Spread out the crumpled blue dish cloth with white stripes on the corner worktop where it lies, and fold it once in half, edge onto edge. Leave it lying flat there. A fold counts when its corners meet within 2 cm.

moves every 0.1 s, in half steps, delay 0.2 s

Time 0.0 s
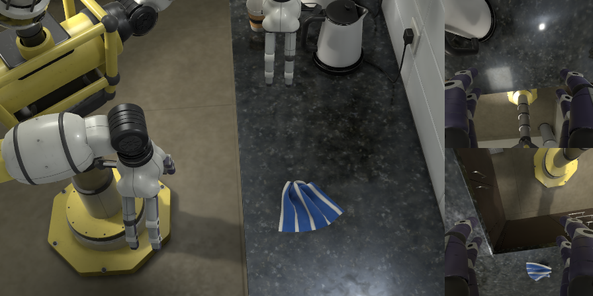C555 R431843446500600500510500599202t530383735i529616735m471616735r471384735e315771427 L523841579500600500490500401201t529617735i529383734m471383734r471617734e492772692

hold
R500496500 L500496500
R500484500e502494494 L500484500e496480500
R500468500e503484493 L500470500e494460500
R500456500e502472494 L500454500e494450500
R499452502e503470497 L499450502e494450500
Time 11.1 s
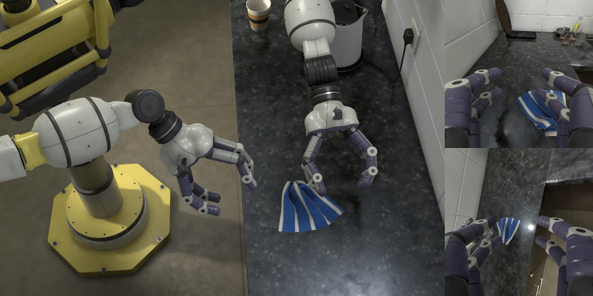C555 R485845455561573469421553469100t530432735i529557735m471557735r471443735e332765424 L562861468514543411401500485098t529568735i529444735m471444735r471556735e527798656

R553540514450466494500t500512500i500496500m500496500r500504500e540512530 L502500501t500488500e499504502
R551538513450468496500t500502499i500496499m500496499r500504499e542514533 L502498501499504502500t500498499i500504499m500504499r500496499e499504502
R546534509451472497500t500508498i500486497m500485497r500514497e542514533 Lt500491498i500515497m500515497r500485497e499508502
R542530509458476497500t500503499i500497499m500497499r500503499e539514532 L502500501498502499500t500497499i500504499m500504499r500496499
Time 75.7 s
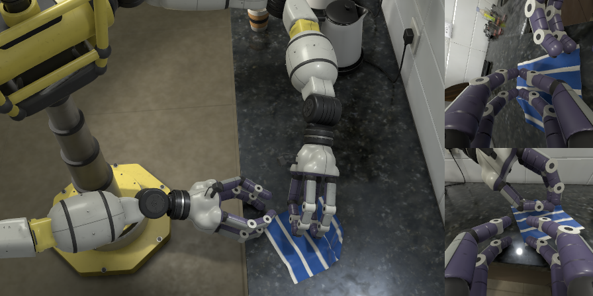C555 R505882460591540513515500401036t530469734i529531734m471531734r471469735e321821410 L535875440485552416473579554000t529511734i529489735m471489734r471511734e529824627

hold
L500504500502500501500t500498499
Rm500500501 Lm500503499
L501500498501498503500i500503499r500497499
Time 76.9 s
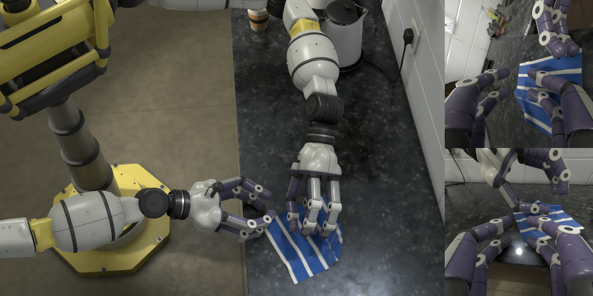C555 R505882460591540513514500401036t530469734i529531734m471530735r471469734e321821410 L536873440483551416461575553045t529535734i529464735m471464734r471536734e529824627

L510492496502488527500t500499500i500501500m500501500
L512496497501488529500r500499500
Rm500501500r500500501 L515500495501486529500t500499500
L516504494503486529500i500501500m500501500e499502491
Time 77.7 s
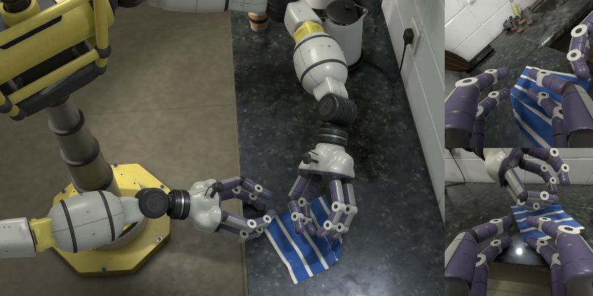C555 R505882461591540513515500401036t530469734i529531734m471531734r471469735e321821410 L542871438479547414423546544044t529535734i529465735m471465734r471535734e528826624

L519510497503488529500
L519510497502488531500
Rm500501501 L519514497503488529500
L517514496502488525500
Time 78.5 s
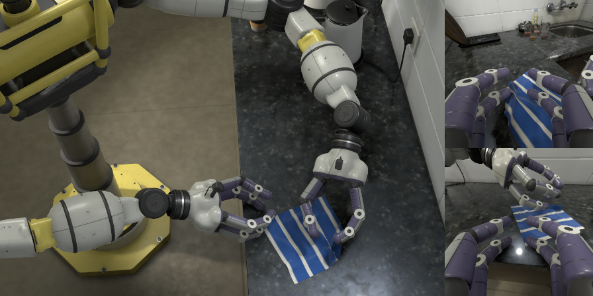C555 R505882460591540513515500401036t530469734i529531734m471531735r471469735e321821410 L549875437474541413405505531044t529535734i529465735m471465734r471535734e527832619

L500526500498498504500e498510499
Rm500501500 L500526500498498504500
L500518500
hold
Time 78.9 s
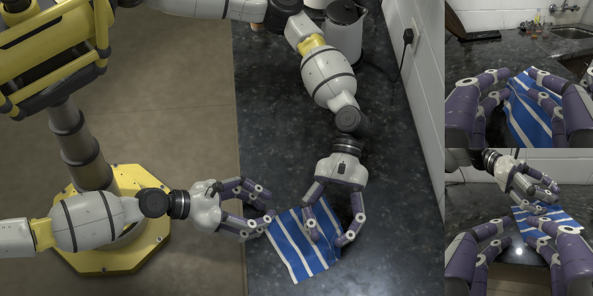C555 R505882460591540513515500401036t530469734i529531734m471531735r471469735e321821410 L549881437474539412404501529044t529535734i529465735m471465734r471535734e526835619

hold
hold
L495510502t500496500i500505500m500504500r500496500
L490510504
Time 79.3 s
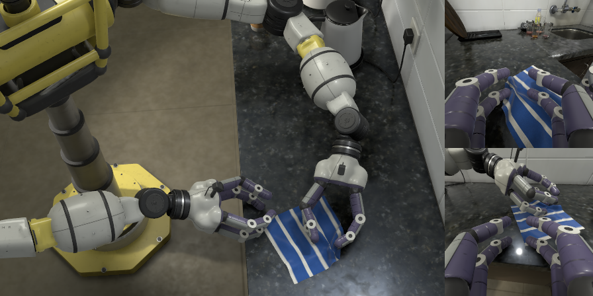C555 R505882461591540513515500401036t530469734i529531734m471531735r471469735e321821410 L549882437474538411404500528044t529535734i529465735m471465734r471535734e526836619

L485510505t500496500i500505500r500496500
L485510505t500496500i500505500m500504500r500496500
L485510505t500496501i500505500m500504501r500496501
L485510505t500496501i500505500r500497501
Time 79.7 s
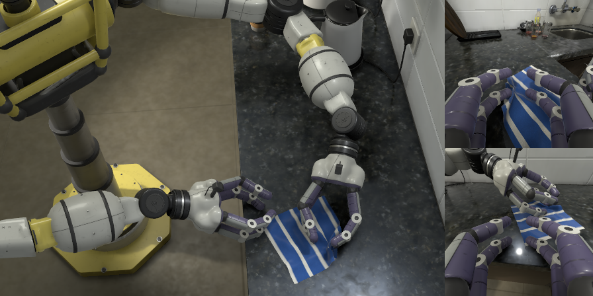C555 R505882461591540513515500401036t530469734i529531734m471531735r471469735e321821410 L547882437474538411404501528034t529531734i529470735m471468734r471530734e526836621

L487510505t500495500i500505500m500505500r500496501
L488510503t500494499i500505500m500506499r500496500
L490510502t500494500i500505500m500506500r500495500
Lt500495500i500505500m500506500r500496500
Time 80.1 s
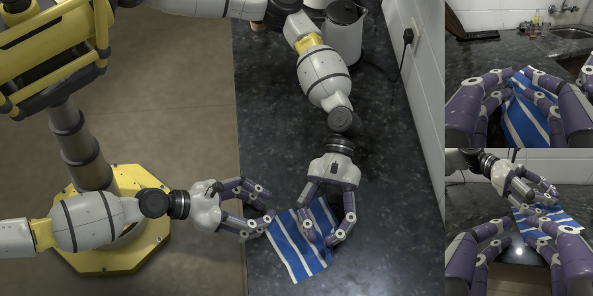C555 R505882461591540513515500401036t530469734i529531734m471531735r471469735e321821410 L545882438475538411404501528022t529524735i529476735m471471735r471524734e526835623

L497510501t500495500i500505500m500505500r500496500
Lt500495500i500505500m500506499r500496500
Lt500495500i500505500m500506499r500496500
Lt500495500i500505500m500506500r500496500
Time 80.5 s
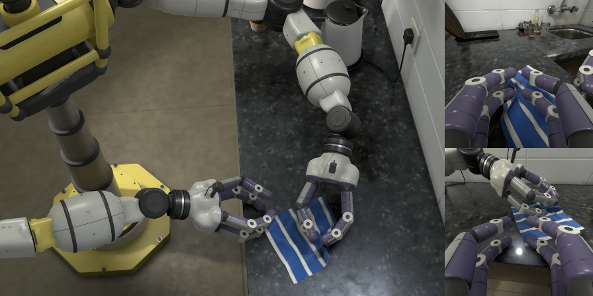C555 R505882461591540513515500401036t530469734i529531734m471531735r471469735e321821410 L544882438474538411404501528009t529517734i529483735m471476735r471519734e526835623

Lt500495500i500505500m500505500r500495500
Lt500495500i500505500m500505500r500495500
Rr500500499 Lt500495500i500506500m500506500r500495500
Lt500494499i500507499r500495500
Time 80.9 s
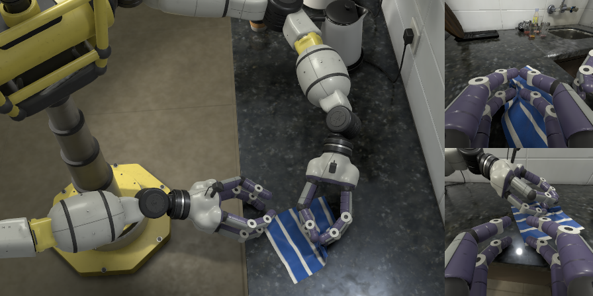C555 R505882461591540513515500401036t530469734i529531734m471531735r471469735e321821410 L544882439474538411404501528000t529511735i529488735m471481735r471514734e526835623

Lt500494499m500506500r500495500
Lm500502499r500494500
Rr500500501 Lt500495498i500507497m500505498r500496498
Lt500492496i500513495m500510496r500492496
Lm500511496r500492496
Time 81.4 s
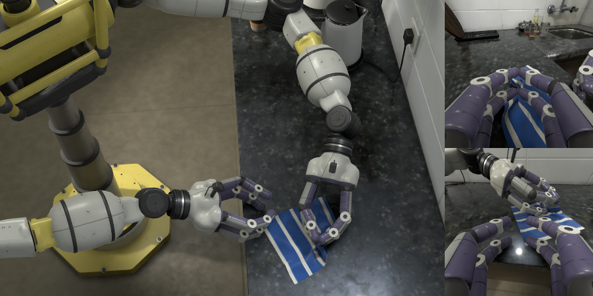C555 R505882461591540513515499401036t530469734i529531734m471531735r471469734e321821410 L544882439474538411404501528000t529509736i529488737m471483736r471510736e526835623

hold
Lt500492497
hold
hold
hold
Rr500499501
Rm500500501
hold
hold
hold
Rm500500499
Rr500499500
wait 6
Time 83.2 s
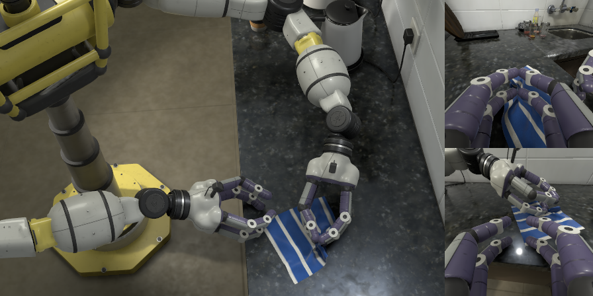C555 R505882461591540513515500401036t530469734i529531734m471531735r471469735e321821410 L544882439474538411404501528000t529509736i529489736m471484735r471510735e526835623

hold
Rm500501501
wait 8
Rr500498500
hold
hold
L496504500503502499500t500487494i500520491m500518493r500484493
Rm500501500 L493496501504502495500t500479490i500530485m500528487r500474487
Rr500499501 L491490501505502493500t500475487i500537480m500535483r500467482
L491484501503504493500t500475487
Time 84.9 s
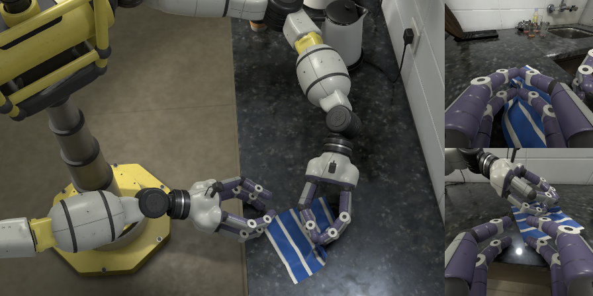C555 R505882460591540513515500401036t530469734i529531734m471531735r471469734e321821410 L543882439474539412404501529000t529509736i529489736m471485735r471510735e527835623

L491484501502508486500
L488484502500512478500
L484482502498514473500
L483484504499514471500e504474506
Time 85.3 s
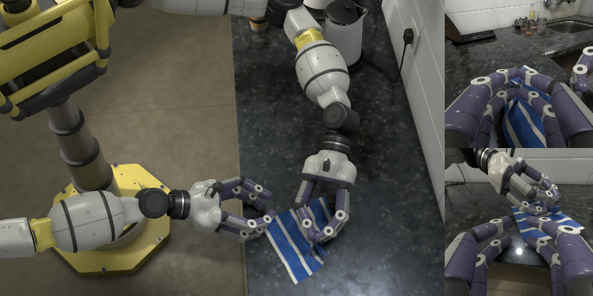C555 R505882460591540513515500401036t530469734i529531734m471531734r471469735e321821410 L541879439474543414406510533000t529508735i529489736m471485735r471510735e527831624

L485486505499514471500
L485484505499516471500
L485488505499516471500
L486488503497516471500
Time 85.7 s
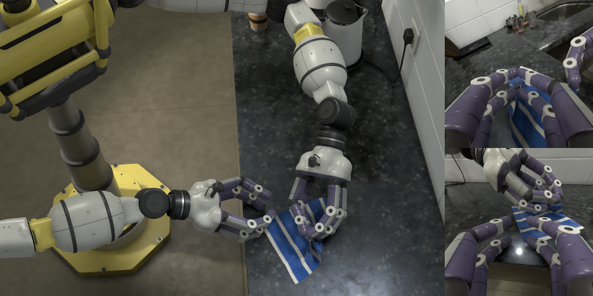C555 R505882460591540513515500401036t530469734i529531734m471531734r471469735e321821410 L538875440475547415414530542000t529508735i529489736m471485735r471510735e528827625

L486496503496518472500
L488500503496518472500m500534483
L487502505495518470500
L489502506495520470500
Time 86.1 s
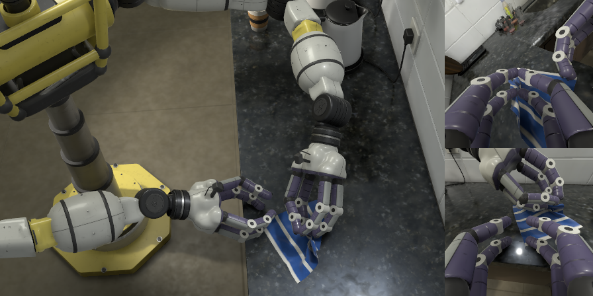C555 R505882460591540513515500401036t530469734i529531734m471531734r471469735e321821410 L535874441476551417429549551000t529508735i529489736m471485735r471510735e528825625

L491504505495520470500
L490506504496520472500e500496500
Rm500502501 L489506506495520472500
Rr500499500 L491504505495518470500
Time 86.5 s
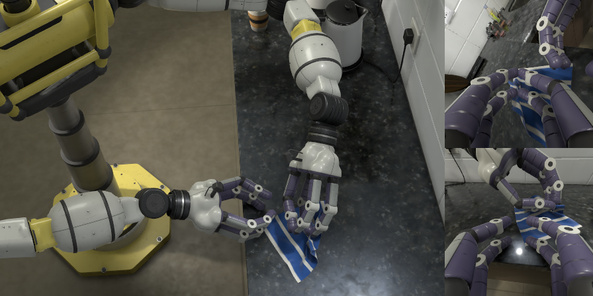C555 R505882460591540513515500401036t530469734i529531734m471531734r471469735e321821410 L532874442476553419452566557000t529508735i529489736m471485735r471510735e528825626

L493508506495520470500
L494504504496518472500
L496502505498512484500
Rm500501500
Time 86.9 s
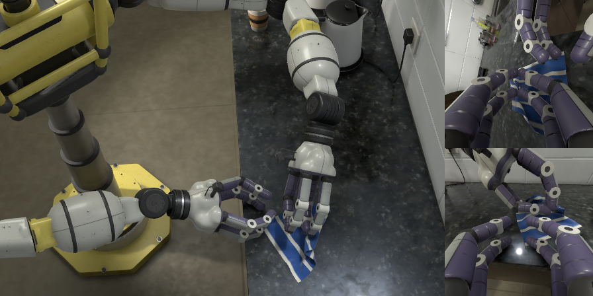C555 R505882460591540513515500401036t530469734i529531734m471531735r471469734e321821410 L530876444476555420477577560000t529508735i529489736m471485735r471510735e528825627

hold
hold
hold
hold
hold
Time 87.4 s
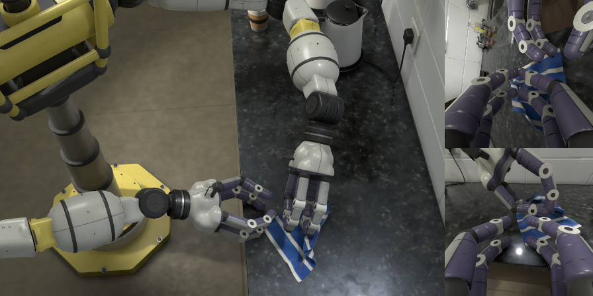C555 R505882461591540513515500401036t530469734i529531734m471531734r471469734e321821410 L530875444476556421482578560000t529508735i529489736m471485735r471510735e528825627

Rr500500501 L500500500
hold
hold
hold
L500500500
Rm500500501r500499500
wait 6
Rm500500499
hold
hold
hold
hold
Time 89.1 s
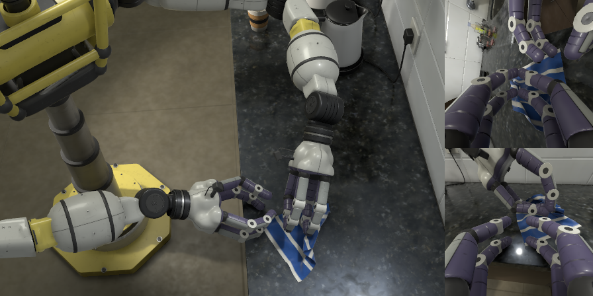C555 R505882461591540513515500401036t530469734i529531734m471531734r471469735e321821410 L530875444476556421482578560000t529508735i529489736m471485735r471510735e528825627

hold
Rm500500501
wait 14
Rm500501500
hold
Rr500501500
hold
hold
hold
hold
hold
hold
Rr500500499
Rr500500499
Rr500500499
Rr500500501
Rr500500501
hold
hold
hold
Rm500499500
Rm500499500
Rm500500501
Rm500500501
Rm500501500r500499501
Rm500500499
hold
hold
hold
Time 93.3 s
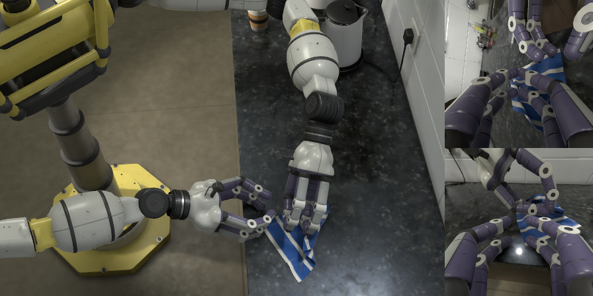C555 R505882461591540513515500401036t530469734i529531734m471531734r471470735e321821410 L530875444476556421482578560000t529508735i529489736m471485735r471510735e528825627

hold
Rm500500501
hold
hold
Rr500498500
Rm500501500
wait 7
Rm500502501
hold
Rr500499501
hold
hold
hold
hold
Rr500498501
hold
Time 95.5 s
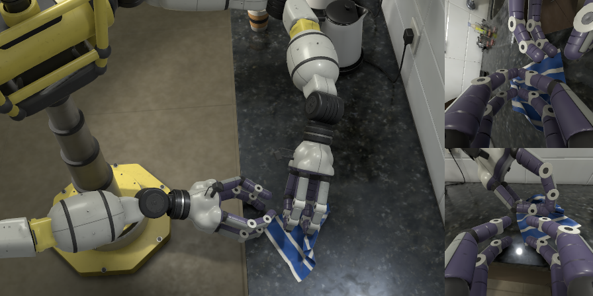C555 R505882461591540513515500401036t530469734i529531734m471531735r471470735e321821410 L530875444476556421482578560000t529508735i529489736m471485735r471510735e528825627

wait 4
Rm500501500
hold
hold
hold
Rr500497500 L499502502497510488500
L500506504492518477500
L500508504491520475500
L500508506491520475500
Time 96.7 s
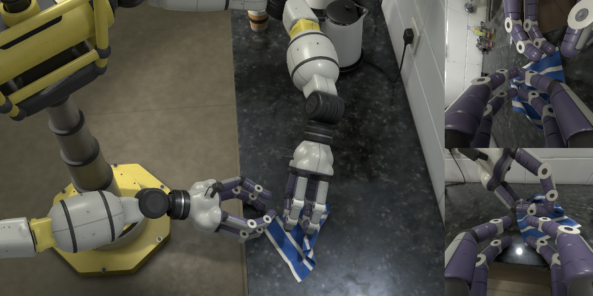C555 R505882460591540513515500401036t530469734i529531734m471531734r471469734e321821410 L529875444476556421490580559000t529508735i529489736m471485735r471510735e528826627

Rr500498501 L500506504489522474500e498510504
L501508507490522472500
L504508506489522474500
L502506505489520474500
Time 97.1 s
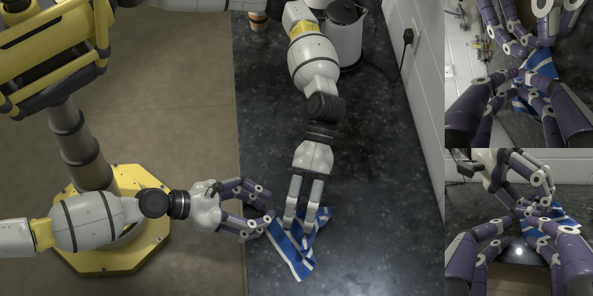C555 R505882460591540513515500401036t530469734i529531734m471531734r471469734e321821410 L529877446474555420516584552000t529508735i529489736m471485735r471510735e528828628

L503506503491520475500
L503508503491520475500
L506508502489520474500
L506506502489520476500
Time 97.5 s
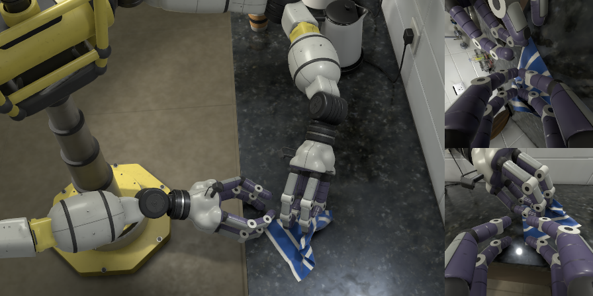C555 R505882460591540513515500401036t530469734i529531734m471531734r471469734e321821410 L530878447472554421541581541000t529508735i529489736m471485735r471510735e527831629

Rm500501501 L505506504489520476500
L506506502490518476500e498504504
L504504502495510485500
Rr500499501
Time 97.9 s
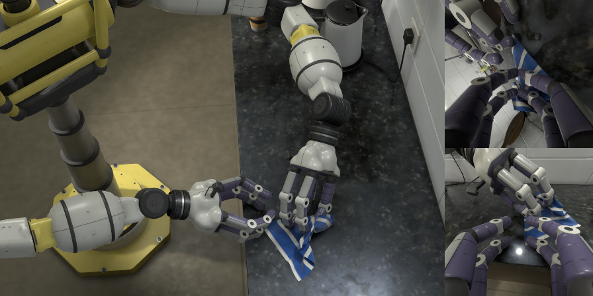C555 R505882460591540513515500401036t530469734i529531734m471531735r471469734e321821410 L531879448470553421561574526000t529508735i529489736m471485735r471510735e527835629

L500502500500500500500
hold
hold
hold
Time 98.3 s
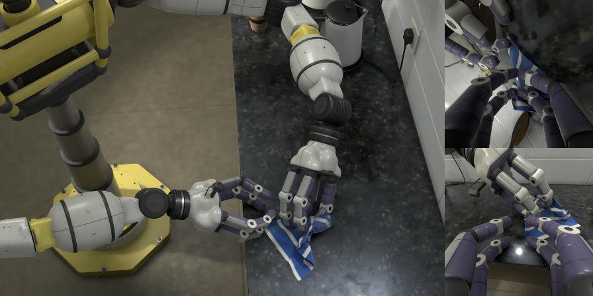C555 R505882460591540513515500401036t530469734i529531734m471531735r471469735e321821410 L531880448470553421566572523000t529508735i529489736m471485735r471510735e527835629

hold
Rm500500499
hold
hold
hold
hold
Rm500499500
hold
Rr500499500
hold
hold
hold
Rm500499500
hold
hold
Rm500498500
hold
hold
hold
Rm500499500
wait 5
Rr500500501
hold
hold
hold
Rr500500499
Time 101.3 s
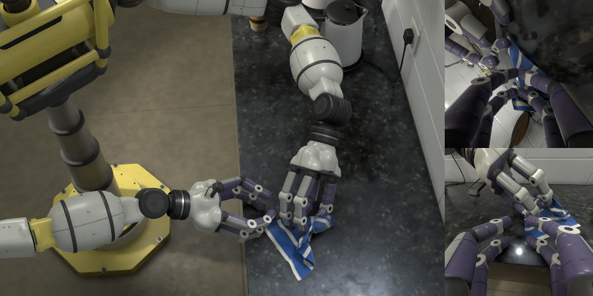C555 R505882460591540513515500401036t530469734i529531734m471531735r471469735e321821410 L531880448470553421565572523000t529508735i529489736m471485735r471510735e527835629

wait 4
Rr500501500
hold
hold
hold
Rm500499499
hold
Rr500501501
hold
Rm500499500
hold
hold
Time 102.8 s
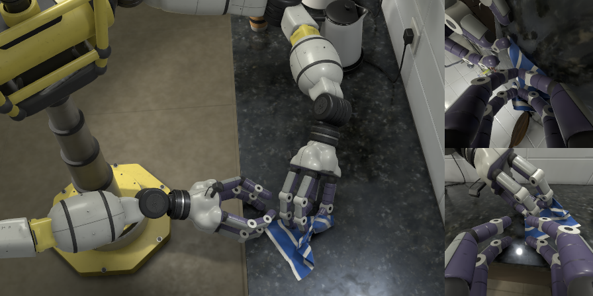C555 R505882461591540513515500401036t530469734i529531734m471531734r471470735e321821410 L531880448470553421565572523000t529508735i529489736m471485735r471510735e527835629

hold
hold
hold
Rr500499499
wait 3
R500506500
hold
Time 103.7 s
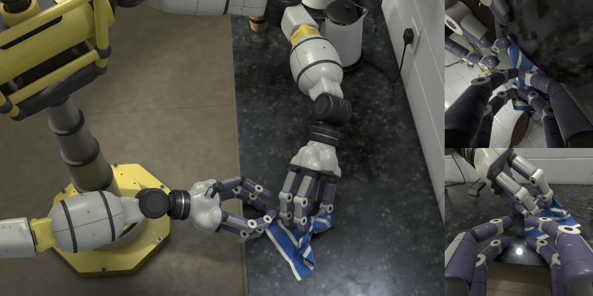C555 R505882460591540513515500401036t530469734i529531734m471530734r471469734e321821410 L531880448470553421565572523000t529508735i529489736m471485735r471510735e527835629

Rm500500501r500500501
hold
hold
hold
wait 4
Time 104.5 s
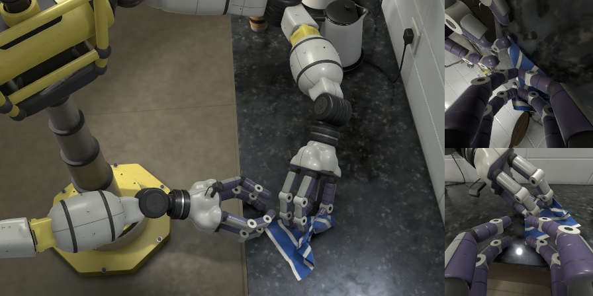C555 R505882461591540513515500401036t530469734i529531734m471531734r471470735e321821410 L531880448470553421565572523000t529508735i529489736m471485735r471510735e527835629

hold
Rm500500499
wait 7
Rr500499500
hold
hold
Rm500500501
Rr500498501
R501504498t500505500i500496500m500496500r500504500
R498492495m500495500
R497480492t500505500i500496500m500495500r500505500
R495470487m500497499r500503499
R493468475502498501500t500506498i500491497m500491497r500509497
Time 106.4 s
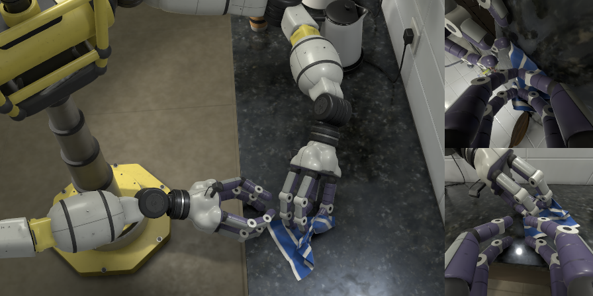C555 R505881460591540513514500401028t530474734i529527734m471527735r471473734e321821409 L531880448470553421565572523000t529508735i529489736m471485735r471510735e527835629

R492470447504492500500t500502499i500497499m500496499r500503499
R493472419509488499500t500504498i500494498m500493498r500506498
R496474403510488498500t500497501i500503502m500504502r500497502
R504474399509488499500e527368524
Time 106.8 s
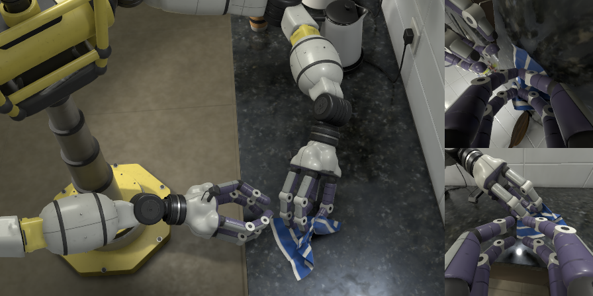C555 R503874452590539517517502402018t530478733i529522733m471521733r471478733e318811407 L531880448470553421565572523000t529508735i529489736m471485735r471510735e527835629

R521482415506486500500i500504502e554392542
R537490438506488502500e574424555
R548498453504490502500
R553498457504492502500
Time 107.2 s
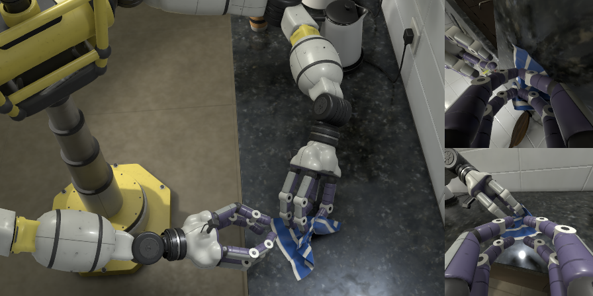C555 R505870434589535529528509404023t530476734i529524734m471524735r471476734e322790411 L531880448470553421565572523000t529508735i529489736m471485735r471510735e527835629

R553500462504494502500
R553502468502496501500
R547504487500498500500
R538504503 L500498500
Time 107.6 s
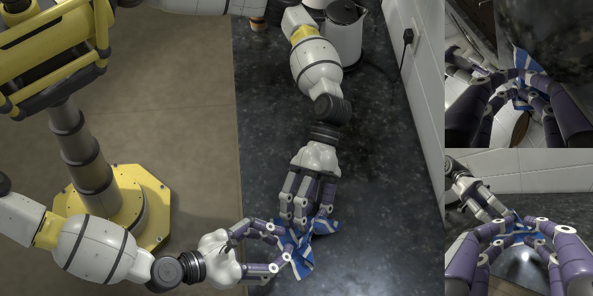C555 R515869425585534539537513408024t530475734i529525735m471524735r471476734e340789423 L531880448470553421565572523000t529508735i529489736m471485735r471510735e527835629

R534504512
R533506514
R532506516
R531504515
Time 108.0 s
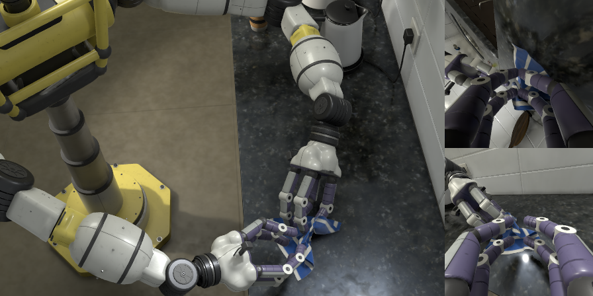C555 R523870426585535540538514409024t530475734i529525735m471524735r471476734e349795430 L531880448470553421565572523000t529508735i529489736m471485735r471510735e527835629

R531504515
R529504514
R518502510e507516505
Re494506493
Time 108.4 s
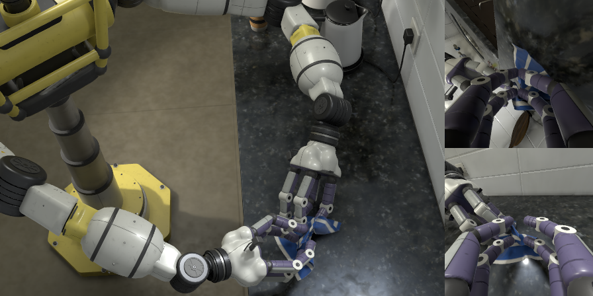C555 R530871429585535540537513408024t530475734i529525735m471524735r471476734e355799435 L531880448470553421565572523000t529508735i529489736m471485735r471510735e527835629

hold
hold
R500502500
hold
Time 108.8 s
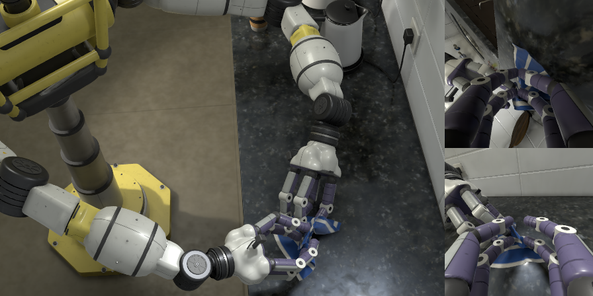C555 R531871429586534539537513408024t530475734i529525735m471524735r471476734e356801436 L531880448470553421565572523000t529508735i529489736m471485735r471510735e527835629

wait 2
Rt500504500i500495500m500495500r500505500
hold
Rt500504500i500495500m500495500r500505500
Rt500504500i500495500m500495500r500505500
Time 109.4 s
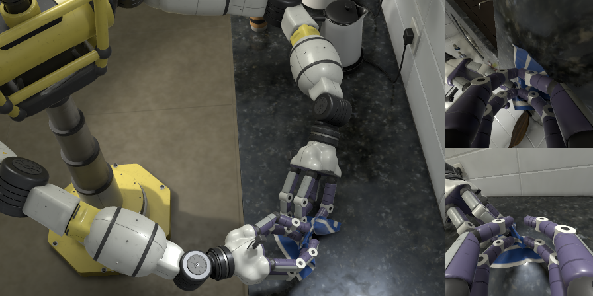C555 R531871430586534539537513408022t530476734i529524735m471523735r471477735e356801436 L531880448470553421565572523000t529508735i529489736m471485735r471510735e527835629

Rt500504500i500495500m500495500r500505500
Rt500504501i500495500m500495500r500505500
Rt500504501i500495500m500495500r500505500
Rt500505500i500495500m500495500r500505500
